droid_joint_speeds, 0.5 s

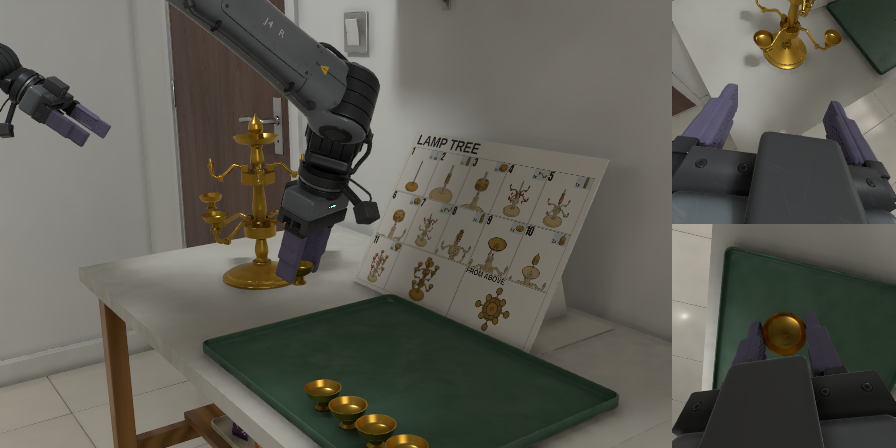R joints -38 -5 29 93 -55 -48 -60, 103 -268 129, 7 33 -94, 98 -21 0, 44. L joints 7 67 -62 99 -16 20 24, 309 238 275, 24 -77 -59, -95 -30 0, 94. Torso joints 781. Base. Camera -828 -702 450, 90 36 -25, 37 -93 -2

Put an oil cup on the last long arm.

[0.26, -0.10, -0.08, 0.16, -0.15, -0.38, 0.27, 0.64, 0.00, 0.00, 0.00, 0.00, 0.00, 0.00, 0.00, 0.00, -0.001, 0.000, 0.000, 0.000]
